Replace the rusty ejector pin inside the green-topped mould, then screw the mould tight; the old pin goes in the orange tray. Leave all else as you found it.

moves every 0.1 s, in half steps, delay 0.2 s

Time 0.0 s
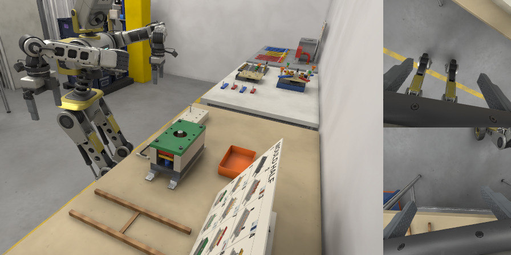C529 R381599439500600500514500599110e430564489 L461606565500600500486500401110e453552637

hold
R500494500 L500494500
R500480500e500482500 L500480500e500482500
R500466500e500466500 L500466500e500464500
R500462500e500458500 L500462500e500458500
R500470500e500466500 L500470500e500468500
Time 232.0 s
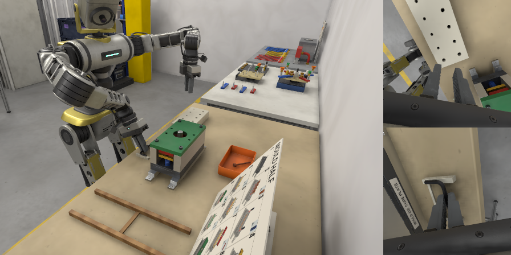C529 R460647458545587479422550537005e422565408 L501602518500600500550500413021e501550590

R501448497505510509500
R499432494510520517500
R498418492516528528500
R498408492522534534500
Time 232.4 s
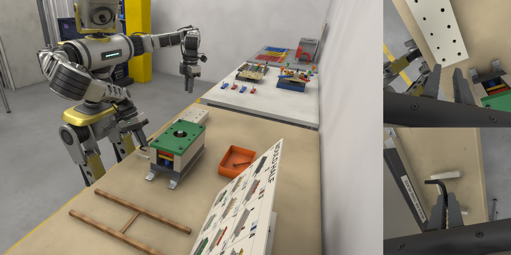C529 R460640458542588479421547540005e421558407 L501602518500600500550500413021e501550590

R499404491526538533500
R507408484531542533500
R516416475536546535500
R524436465543558531500
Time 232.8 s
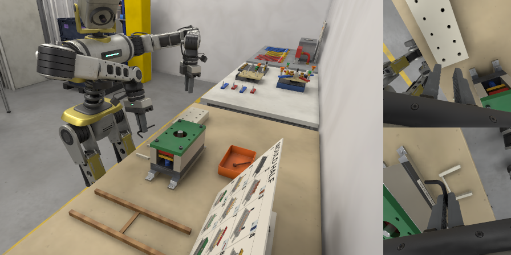C529 R460621456517598486426522564005e414545405 L501602518500600500550500413021e501550590

R531460461543570523500
R539480455545574518500
R548490447546576513500
R556496440547576505500
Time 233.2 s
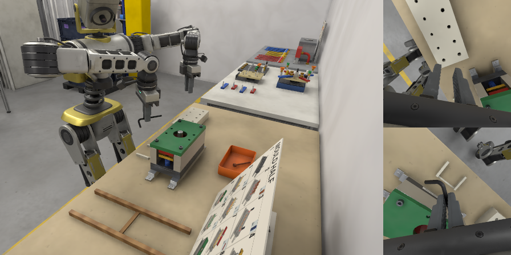C529 R465606449495599514459485590005e408545402 L501602518500600500550500413021e501550590

R558498437547574498500
R557496439543568491500
R551498445535562489500e468528488
R538498462525546491500e473514493
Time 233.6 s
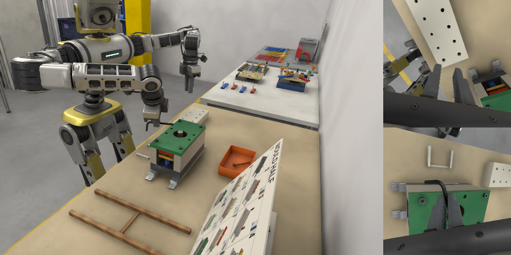C529 R476605437507587548512451586005e402554398 L501602518500600500550500413021e501550590

R524498477515528494500
R512498489507512496500
R504500495
hold
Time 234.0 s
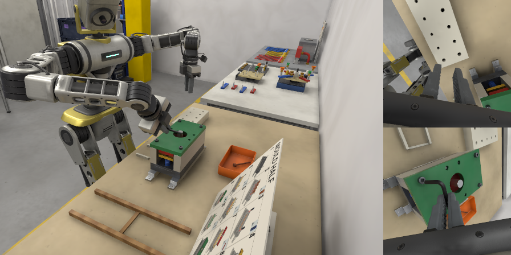C529 R485604429531575558536434566005e396558396 L501602518500600500550500413021e501551590

hold
R495504507502484499500
R492508514503472498500
R494512510503478498500
